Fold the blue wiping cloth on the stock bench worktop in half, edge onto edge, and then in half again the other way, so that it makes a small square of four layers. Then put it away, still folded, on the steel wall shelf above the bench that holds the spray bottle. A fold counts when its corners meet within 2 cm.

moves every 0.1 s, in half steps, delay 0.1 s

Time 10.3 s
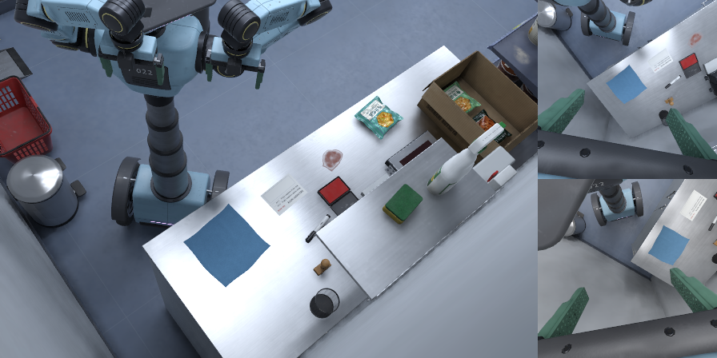C565 R447759430500600500599500488110e391741463 L506767437500600499599500488110e552745486

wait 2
L506502500
L514504497500496503500
L525508493499494507500
L534512493500494508500
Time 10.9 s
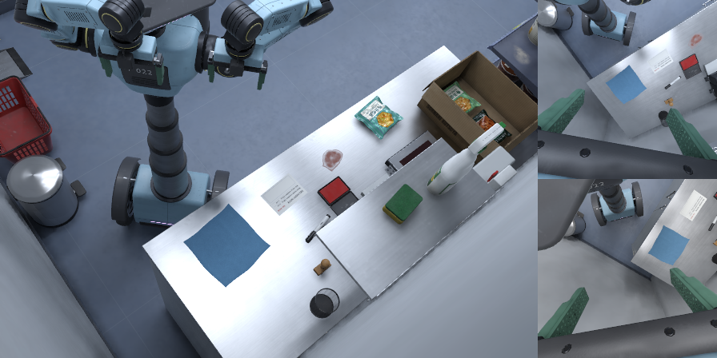C565 R447759430500600500599500488110e391741463 L508768436499600499599501490110e553745486

L542516493500492511500e533528506
L548520490500490511500e539534509
L552528488501490514500e544542505
L556536487502488515500e548552504
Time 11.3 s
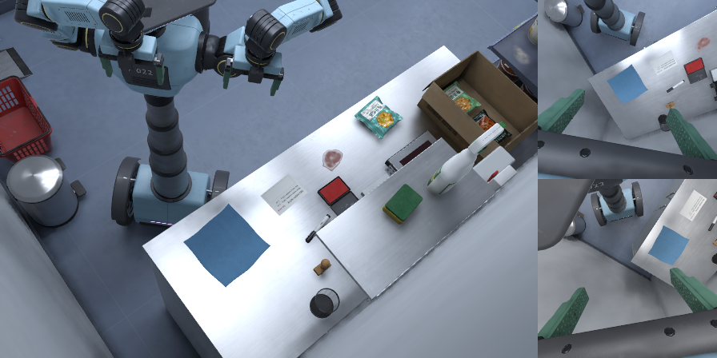C565 R447759430500600500599500488110e391741463 L517772435490600499599510496110e561752488

L559546484503488517500e551562501
L557554482505490518500e552570497
L552564483506492520500e551578493
L545574481508494521500e548586490
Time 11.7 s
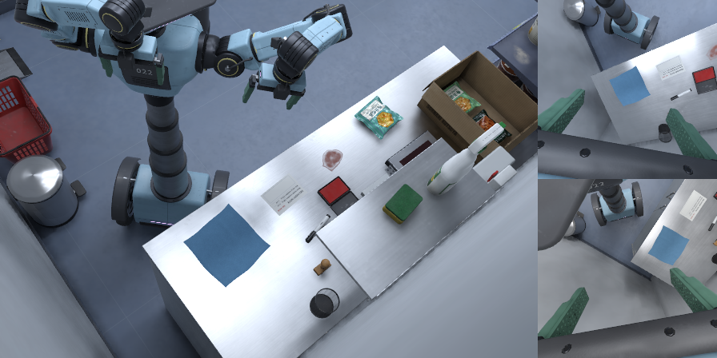C565 R447759430500600500599500488110e391741463 L530783431476597501597524505110e572765488

L533582479508496521500e543594483
L522590477509498522500e537602475
L508596474511502521500e529604466
L489598474512506519500e518604460
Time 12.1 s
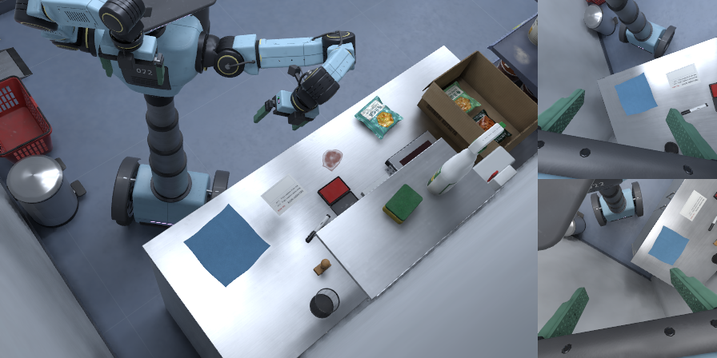C565 R447759430500600500599500488110e391741463 L536801427460591506591539509110e581786484

L471600473511510518500
L456600470511512518500e499606445
L444600467510510515500e486602438
L435604456512504508500e475600433
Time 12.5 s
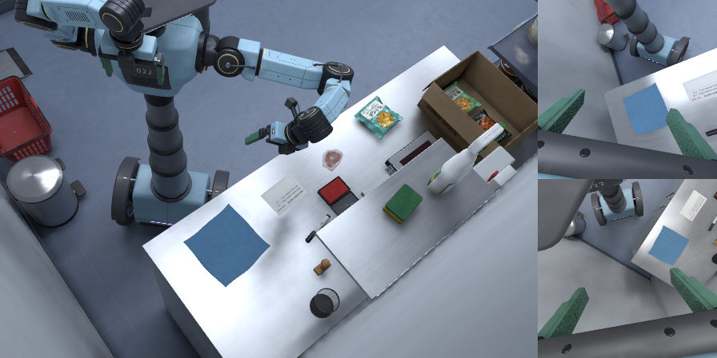C565 R447759430500600500599500488110e391741463 L529823420448584517586551506110e583809473

L430618443511496500500
L434634430512482490500
L446644423512468481500
L463644425509460473500
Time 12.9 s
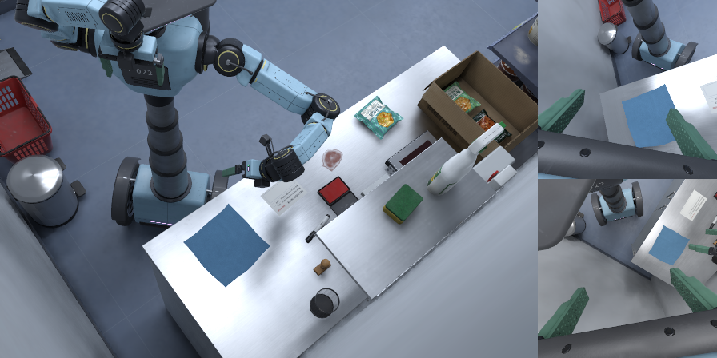C565 R447759430500600500599500488110e391741463 L515850407449583522586548517110e576830458

L479640434507458469500e456560470
L489634444506458467500e460554479
L496628455503462467500e464548486
L502620463500466467500e469542490
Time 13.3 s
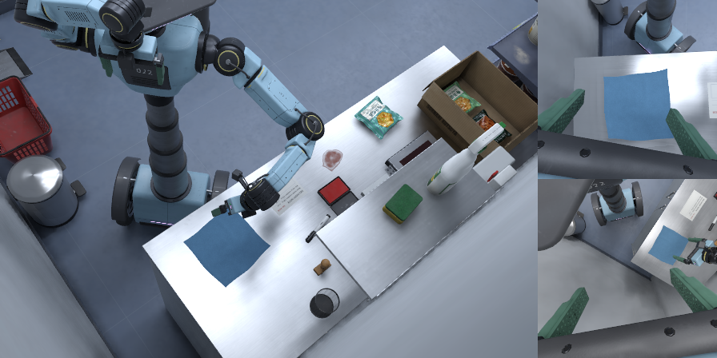C565 R447759430500600500599500488110e391741463 L509880394464592514585526545110e566843450

L506608470496470469500e470538494
L506596476495472470500
L506586481495476473500
L507574487494482478500
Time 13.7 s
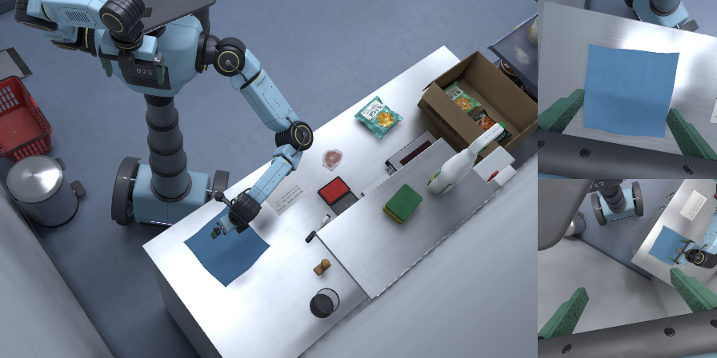C565 R447759430500600500599500488110e391741463 L509902388483598507578509562110e558852448

L504562490494486480500
L503550491494488483500
L501538493494492486500
L501528496494494489500
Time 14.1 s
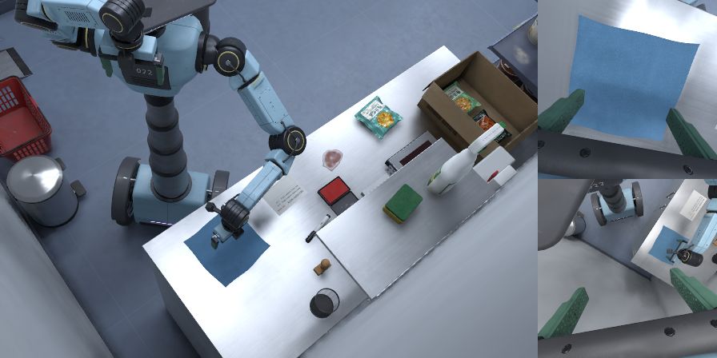C565 R447759430500600500599500488110e391741463 L510915386496600502572501570110e554856447

L500518497496496493500
hold
hold
hold
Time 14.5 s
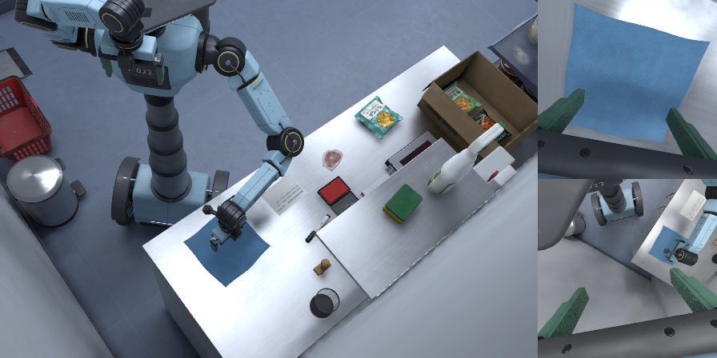C565 R447759430500600500599500488110e391741463 L510918385500600500570500571110e552858447

R503526494503510497497 L506530497500500500495e490514505
R504554487503522494490 L510558495500500500490
R506580481504532490496 L507568496
R509596478507540487500 L504562493
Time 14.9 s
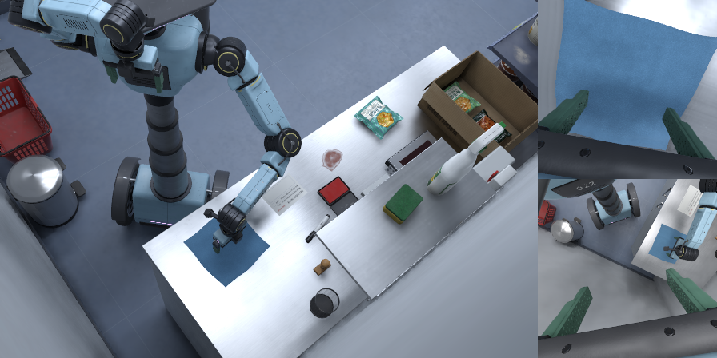C565 R448767428503600501597497477100e388742461 L511926385500600500570500571100e550860447

R513604480507544487495e460516482 L501550496
R518604481507546487490e468514487 L499534499500498500500
R519602482507544487500e474516484 L493516502500492500500
R519602482507544487495e480518481 L486504503500484500500
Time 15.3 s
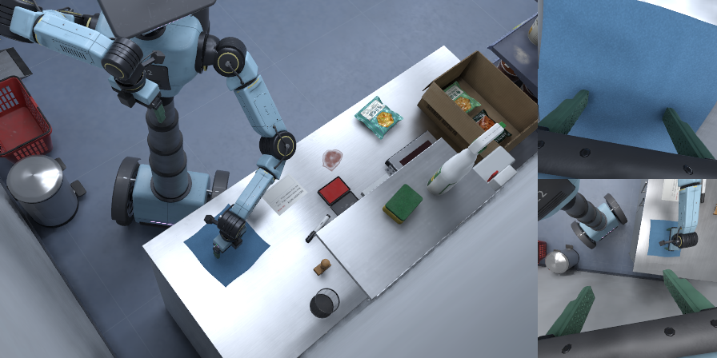C565 R451789424513599503584491446093e379745457 L511936384500600500569500572100e547863447

R519602477505544486500e485516481 L478502506500474500500
R520602475505544486495e494518480 L475502509500468500500
R522602477507544487500e499518480 L476502508500472500500
R520604478507544487495e506518479 L482500505500478500496
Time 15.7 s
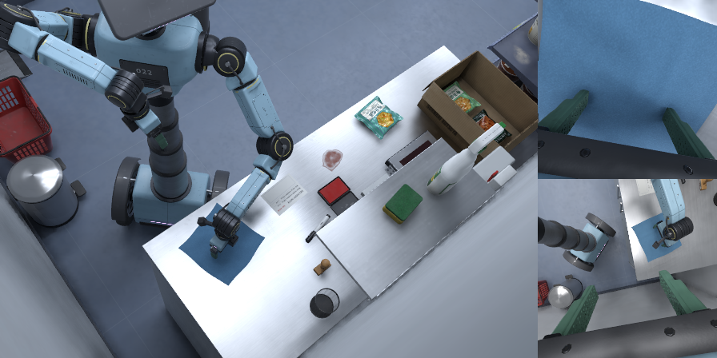C565 R455812419524597502561487422083e376749452 L507936385501600500554500584100e545865448

R522602477505544486500e513518480 L492486500500488500500
R525602476505544486495e523518478 L503470497500496500490
R526600475507546487500e536520476 L515452490500500500489
R530600473507546487495e547522476 L526444483500500500486
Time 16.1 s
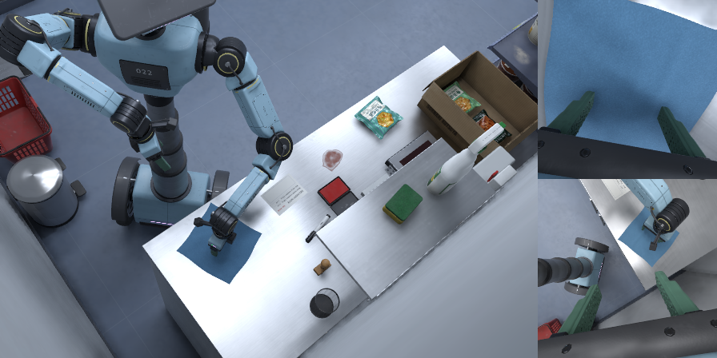C565 R460834414533594497530487405073e379753447 L506931385501600500548500588085e544866448

R532602472505544486500e557526477 L537448477
R532604472505544486495 L547458473500500500489
R529606472505544488500 L554470468
R527606474505546488495 L555480467500500500494
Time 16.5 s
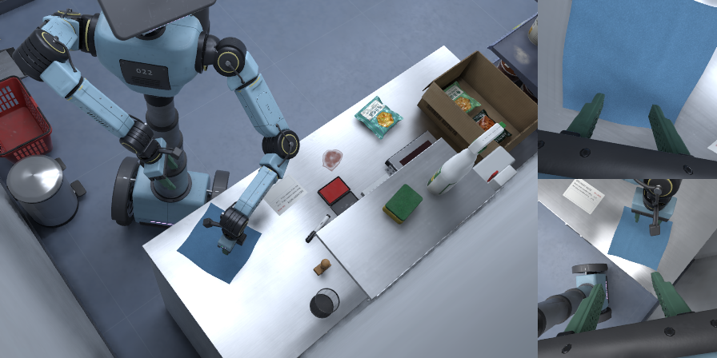C565 R467857409540591490495491401063e391759442 L515921380501600500548500588061e549860446

R529606475505546486500 L548488471
R527596476504542487500 L537494480
R516560485501526493500 L519498488
hold
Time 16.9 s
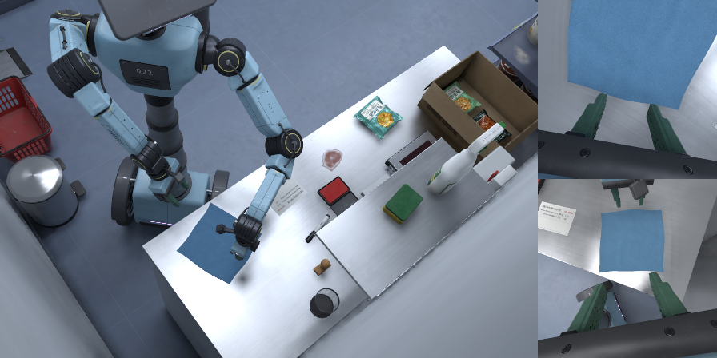C565 R472878404543588481464497407058e408770438 L524919374501600500548500588055e551857444

Re494504495
hold
R500500497500500500500e484508491
Re483510489
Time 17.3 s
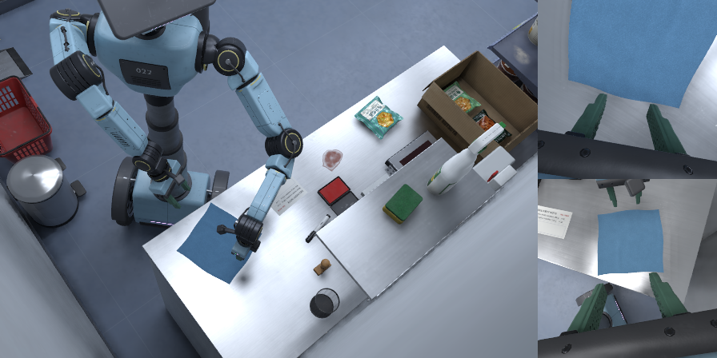C565 R473879404544588480463497407058e409772438 L524919374501600500548500588055e551856444

Re480510489
R500500500e475514485
Re467522480
Re455530475
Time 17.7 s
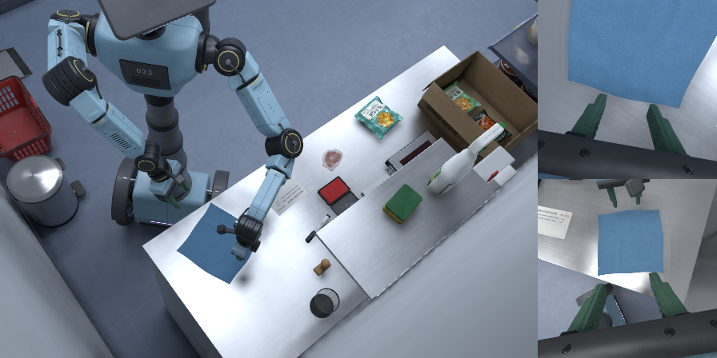C565 R473879404544588480463497407058e405774435 L524919374501600500548500588055e551856444

R500500500e447542472 L500500500
Re440554471
Re440568471
Re441572475
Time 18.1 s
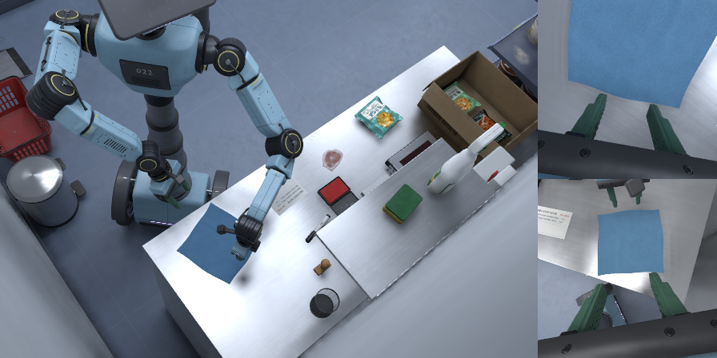C565 R473879404543588480463497407058e394783429 L524919374501600500548500588055e551856444

Re447578481
Re453584486
Re459588492
Re467588497 Le500502500
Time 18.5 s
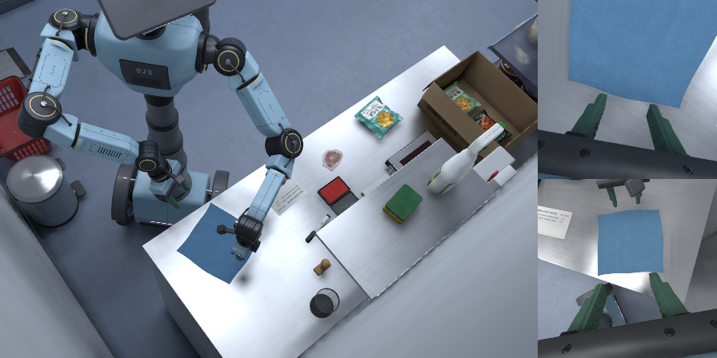C565 R473879404543588480463497407058e382799425 L524919374501600500548500588055e551856444

Re473586502
Re479590508
R504520496501506499497e492590512
R514560485503518494500e513580512
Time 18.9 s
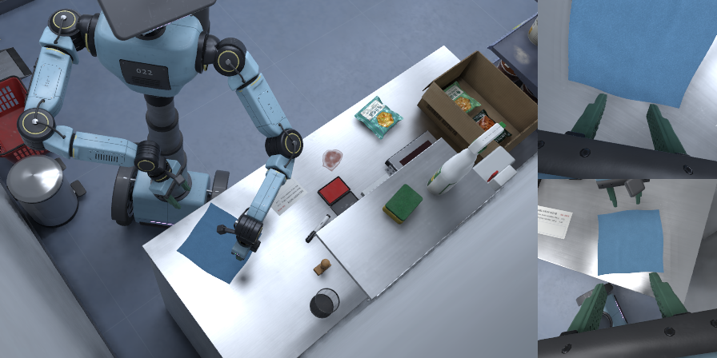C565 R473879403544588480462497407058e376818425 L524919374501600500548500588055e551856444

R523590481503522494500
R532598480
R533600482
R535600483499500499500
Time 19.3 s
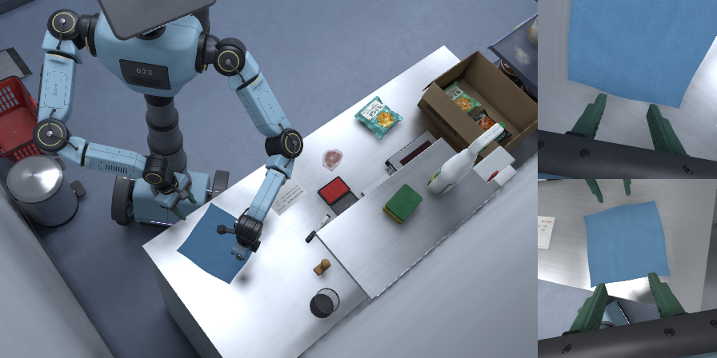C565 R478898399543587477452500412055e381834428 L524919374501600500548500588055e551856444

R533590485
R529570486
R521546492
R510520495
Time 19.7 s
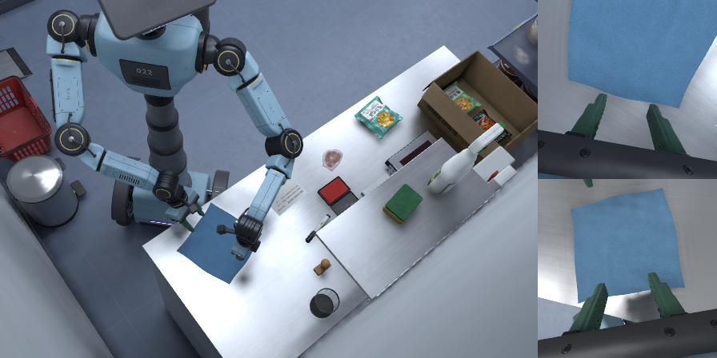C565 R484916396543587476452500412055e392844432 L524919374501600500548500588055e551856444

R501504499
hold
hold
R502530504500502500500 L499530504501502501500
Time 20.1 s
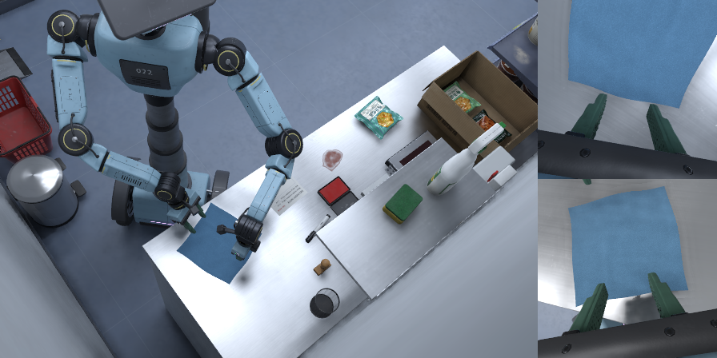C565 R485917396544587476452500412055e394846433 L524919374501600500548500588055e551856444

R502560507500506500500 L496558507500504500500
R502572513500506500500 L492572509500506500500
R503566514500506500500 L493566504500506500500e476526505
R503548508 L496548504
